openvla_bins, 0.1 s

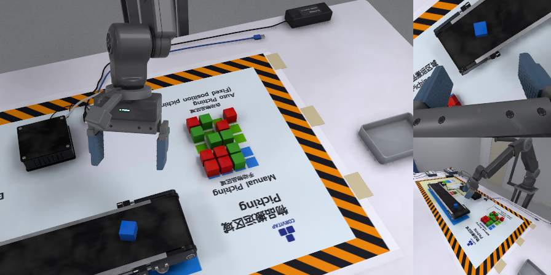R -125 32 686, -5 95 32, -100 -6 4, 94. Camera 731, 1 -62 -78

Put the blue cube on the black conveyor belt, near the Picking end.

done
